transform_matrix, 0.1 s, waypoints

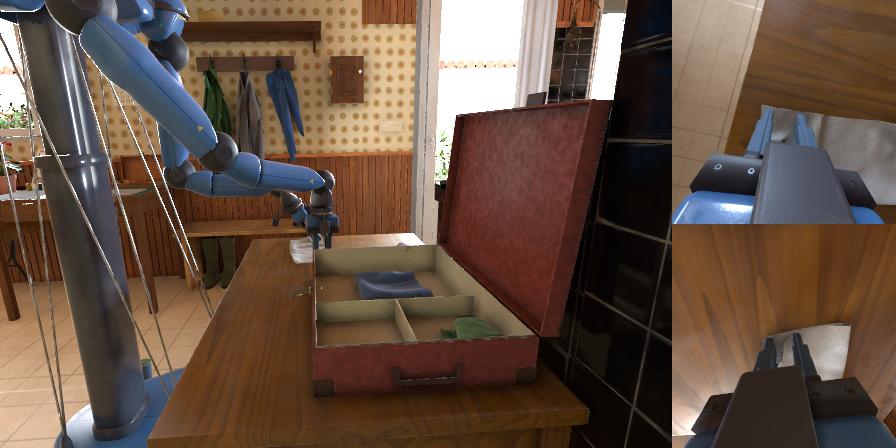R 517 73 18, -3 -1 -100, -99 -16 3, 26. L 502 267 19, 55 4 -84, 7 -100 0, 32. Base. Camera 505 -1019 388, 5 97 -24, 100 -6 -2
right matrix: 0.156 -0.987 -0.033 0.517 -0.988 -0.156 -0.006 0.073 0.001 0.033 -0.999 0.018; gripper: 0.026
left matrix: 0.834 0.073 0.546 0.502 0.059 -0.997 0.044 0.267 0.548 -0.004 -0.836 0.019; gripper: 0.032
base: 0.000 0.000 0.000

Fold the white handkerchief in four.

right matrix: 0.157 -0.987 -0.030 0.535 -0.988 -0.157 -0.003 0.076 -0.001 0.030 -1.000 0.018
left matrix: 0.833 0.075 0.549 0.501 0.062 -0.997 0.041 0.268 0.550 0.000 -0.835 0.033
